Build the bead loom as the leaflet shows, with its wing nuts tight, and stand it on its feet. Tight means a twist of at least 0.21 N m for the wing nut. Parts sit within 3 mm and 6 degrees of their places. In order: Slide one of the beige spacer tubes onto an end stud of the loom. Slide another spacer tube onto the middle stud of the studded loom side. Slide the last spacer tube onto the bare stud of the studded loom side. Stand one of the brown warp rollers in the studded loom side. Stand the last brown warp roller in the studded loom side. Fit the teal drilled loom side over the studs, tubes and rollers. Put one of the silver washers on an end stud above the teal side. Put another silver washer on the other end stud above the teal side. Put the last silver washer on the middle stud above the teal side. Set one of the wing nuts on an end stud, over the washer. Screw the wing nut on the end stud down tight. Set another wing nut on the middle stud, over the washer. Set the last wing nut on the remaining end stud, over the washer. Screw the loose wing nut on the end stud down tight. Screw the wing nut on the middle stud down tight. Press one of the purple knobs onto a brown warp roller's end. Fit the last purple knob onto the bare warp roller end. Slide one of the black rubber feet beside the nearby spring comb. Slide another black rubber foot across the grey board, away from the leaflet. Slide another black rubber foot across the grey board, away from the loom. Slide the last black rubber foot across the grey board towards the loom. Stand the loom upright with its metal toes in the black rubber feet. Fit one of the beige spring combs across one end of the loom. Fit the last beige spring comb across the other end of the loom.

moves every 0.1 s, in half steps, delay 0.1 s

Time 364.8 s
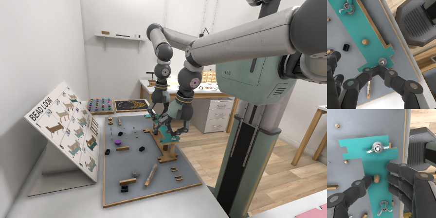C522 R501580434500600500594500535027t500474644i523518646m500518646r477519646e487478499 L518575388493598518596512474000t500502643i523423645m500493647r477423645e560482314

hold
hold
hold
hold
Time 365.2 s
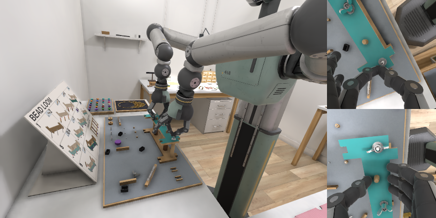C522 R501580434500600500594500535027t500474644i523518646m500518646r477519646e487478499 L518575388493598518596512474000t500502643i523423645m500493647r477423645e560482314

hold
hold
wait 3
R502512502t500509498i500495499m500495499r500496499 L491498496496498499500t500495497i500498499m500517491r500498499
R504504501t500499500i500506501m500505501r500505501 L479494490490494494500t500501500i500490495m500509495r500490495
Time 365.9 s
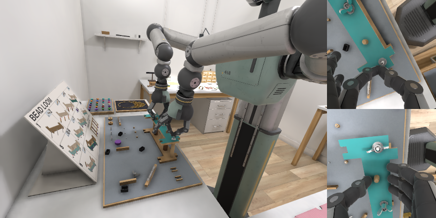C522 R501579434500600500594500535027t500474644i523518646m500518646r477519646e487478499 L518575388493598518596512474000t500503643i523423645m500493647r477423645e559481315

R504498499t500489501i500517501m500517501r500517501 L469490482484492491500t500508502i500485492m500499498r500484491
R504494499t500484501i500518501m500518501r500518501 L462488478479490490500t500510502i500481488m500495499r500481488e466468552
R504490499i500518500m500518500r500518500 L457492471482492492500i500484489m500495500r500484489e469458554
R504490499 L453500465487494495500r500489492e477468544
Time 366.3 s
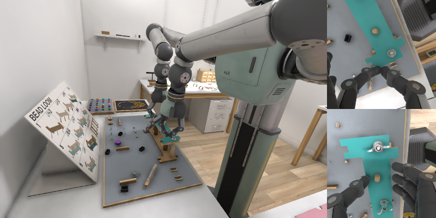C522 R501579434500600500594500535046t500467645i523530647m500530647r477531647e488478499 L512574384498600507598504478000t500508644i523409638m500492646r477409637e555478322

R500494492500498500500 L450510460491496498500i500494495e482492529
R495500487 L450520458e485512518
R495500489500498500500 L449524456t500501500
Rm500501500 L452528457
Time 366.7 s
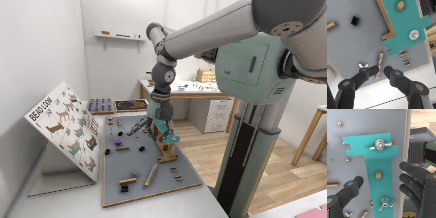C522 R500578433500600499593500536065t500458645i523540647m500540647r477541646e487477498 L500576375501600500598499481007t500513645i523398630m500488647r477397629e551474329

L454532459
R502502502 L457538464
R502508502 L464546465
R502512500 L468546468
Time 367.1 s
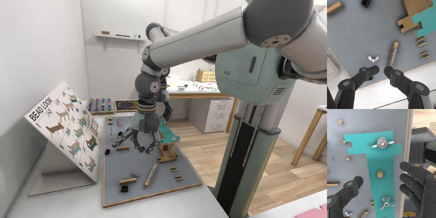C522 R500578432500600499593500537065t500458645i523540647m500541647r477541646e487477498 L490583366501600501598499481008t500514645i523397629m500488647r477397629e548480331

R502514500 L478544476
R504514499 L486538485
R504510499 L494528493
R502506500 L500518498
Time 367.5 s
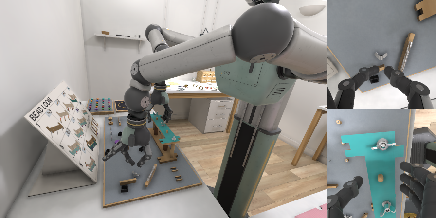C522 R500582432500600499593500537066t500458645i523540647m500541647r477541646e487479497 L484594361501600501598499481008t500514645i523397629m500488647r477397629e545488334

R502504502 L502508500
L502502500
hold
hold
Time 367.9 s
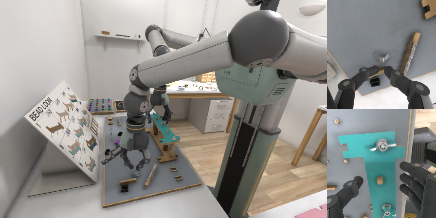C522 R500582432500600499593500537066t500458645i523540647m500541647r477541646e487480497 L483595361500600500598500481008t500514645i523397629m500488647r477397629e545489334

hold
hold
L506498499
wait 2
L504498501
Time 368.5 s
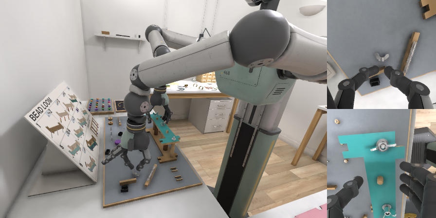C522 R500582432500600499593500537066t500458645i523540647m500541647r477541646e487480497 L484595361500600500598500481008t500514645i523397629m500488647r477397629e545488333

hold
hold
L502504500t500497500m500503500
L500510502t500495500m500505500
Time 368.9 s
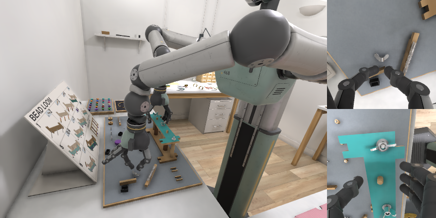C522 R500582432500600499593500537066t500458645i523540647m500541647r477541646e487480497 L484596361500600500598500481007t500513645i523397629m500489647r477397629e545489333

L501516504m500505500
L501518504t500495500m500505500
L500520502t500497500m500502500
L502518500t500497499i500501501m500506498r500501501
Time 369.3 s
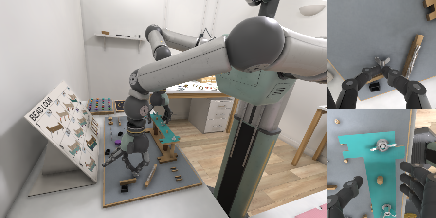C522 R500582432500600499593500537066t500458645i523540647m500541647r477541646e487480497 L483600362500600500598500481000t500509645i523397629m500493647r477397629e544492335

L504514501t500493497i500506505m500511495r500504503
L504508499t500491496m500514493r500507506
L502504500i500506505r500506505
L502504500i500506505m500513494r500506505
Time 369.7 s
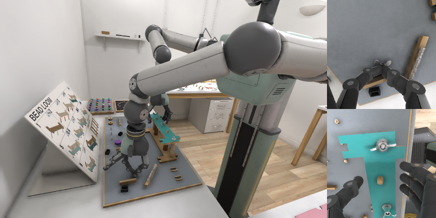C522 R500582432500600499593500537066t500458645i523540647m500541647r477541646e487480497 L483602362500600500598500481000t500508645i523403634m500495646r477403634e544493335

Li500506505r500506505
Li500507505r500506505
Li500507504
Li500504503r500503502
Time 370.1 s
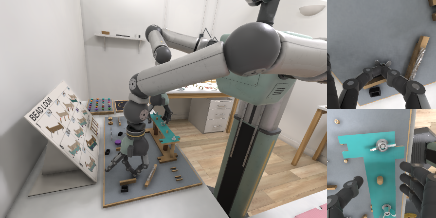C522 R500582432500600499593500537066t500458645i523540647m500541647r477541646e487480497 L483602362500600500598500481000t500507644i523411640m500495646r477410639e544493335

Li500505503
Li500505503
L504502501i500502501
L505500503i500501501
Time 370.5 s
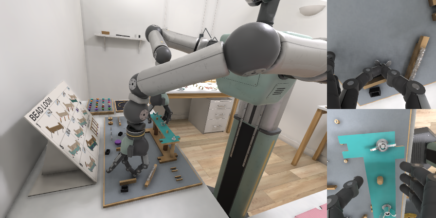C522 R500582432500600499593500537066t500458645i523540647m500541647r477541646e487480497 L483602362500600500598500481000t500507644i523416643m500495646r477413641e544493335

L506500507i500501501
L505500511i500501500
L505500513i500497498
L505500513i500497498
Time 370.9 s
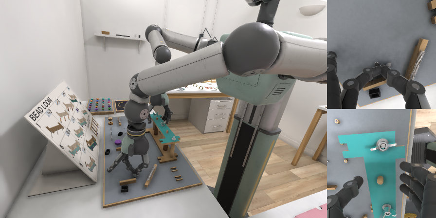C522 R500582432500600499593500537066t500458645i523540647m500541647r477541646e487480497 L484602363500600500598500481000t500507644i523416643m500495646r477413641e544493335

L505498511i500501500
L504500509t500494497i500502501m500511495
L504498507t500493497i500502501m500512494
L505498505t500492497i500503501m500513494
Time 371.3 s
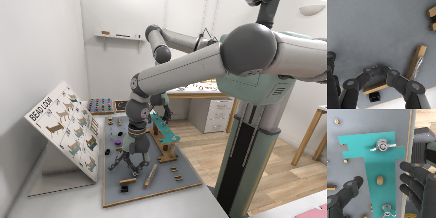C522 R500582432500600499593500537066t500458645i523540647m500541647r477541646e487480497 L484602366500600500598500481000t500507644i523416642m500495646r477413641e543494336

hold
Li500503501
Li500504502
Lt500493497i500503501m500512494
L502494498t500510504i500496498m500495502r500496497
L502486498t500543507i500486492m500459506r500492494
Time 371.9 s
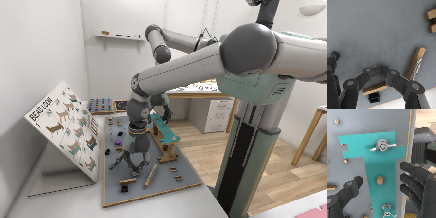C522 R500582432500600499593500537066t500458645i523540647m500541647r477541646e487480497 L484602366500600500598500481000t500507645i523421645m500494646r477413641e543494336

L504478499t500563502i500482489m500438502r500486489
L506474501t500558497i500484489m500440497
L506474499t500538492i500488491
L508478498t500520493
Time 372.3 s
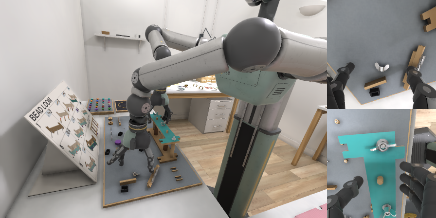C522 R500582432500600499593500537066t500458645i523540647m500541647r477541646e487480497 L484598366500600500598500481110t500563650i523403634m500436650r477404635e544491335

L511486495r500494495
L517492492
L519496492t500501500i500499499
L519498494
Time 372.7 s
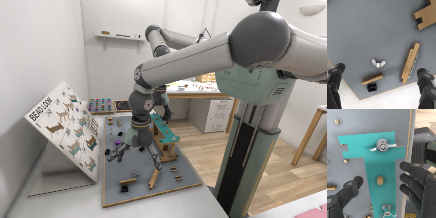C522 R500582432500600499593500537066t500458645i523540647m500541647r477541646e487480497 L487595365500600500598500481126t500575645i523398630m500426647r477399631e545489333

L521498493
L523498493e508492488
L521498493
L521500493
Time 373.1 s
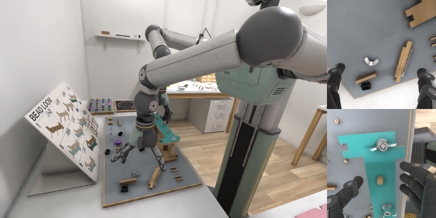C522 R500582432500600499593500537066t500458645i523540647m500541647r477541646e487480497 L491595364500600500598500481126t500575645i523397629m500426647r477398630e548487329

L521500493
L521498491
L519498492
L519498492
